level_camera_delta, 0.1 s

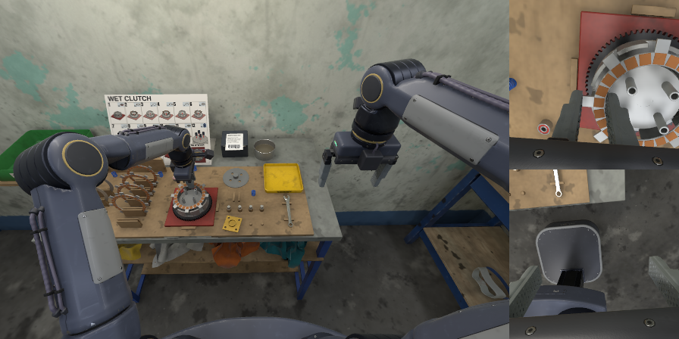R 212 385 339, 0 100 0, 100 0 1, 110. L -229 628 546, 0 99 12, 1 12 -99, 23. Base. Camera 723, 0 72 70, 100 0 0

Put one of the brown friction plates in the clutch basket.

R500500500 L499508500500499500490 B500500500
